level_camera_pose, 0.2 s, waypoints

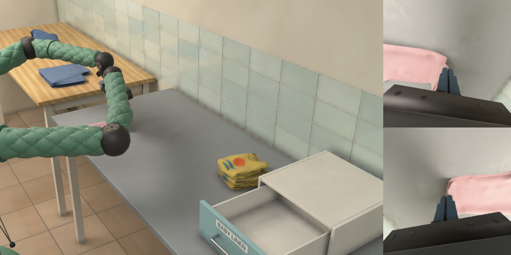R -307 933 1985, 16 97 18, -82 23 -52, 3. L -349 908 2086, 23 97 6, 82 -23 52, 2. Base. Camera 1020, 0 45 89, 100 -1 0
R423733746516597518418523448003 L413727772523597506582477552002 B500500500

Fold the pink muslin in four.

R418732743521595521419529449005 L406725767524597507582476551000
